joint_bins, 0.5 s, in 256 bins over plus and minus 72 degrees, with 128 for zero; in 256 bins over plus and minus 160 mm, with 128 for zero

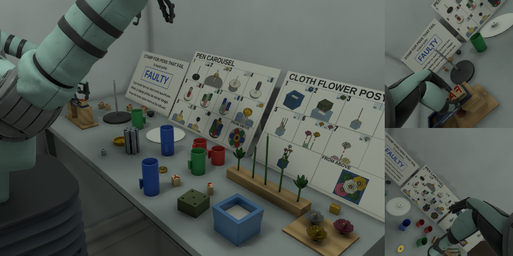R joints 145 60 -85 102 -112 106 -140, 452 -66 432, 0 0 -100, 100 0 0, 81, tips 13 -10 103, 18 89 104, 3 89 105. L joints 108 120 -120 132 -135 44 -137, 406 416 97, 1 0 -100, -100 -6 -1, 10, tips 13 -22 104, 13 -52 105, 5 -38 53. Torso joints 195. Base. Camera -44 -880 530, 56 73 -39, 79 -61 -1

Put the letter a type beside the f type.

128 128 128 128 128 128 128 255 128 128 128 128 128 128 128 128 128 128 130 131 129 132 131 123 76 128 137 129 128 116 129 128 129 132 128 128 128 128
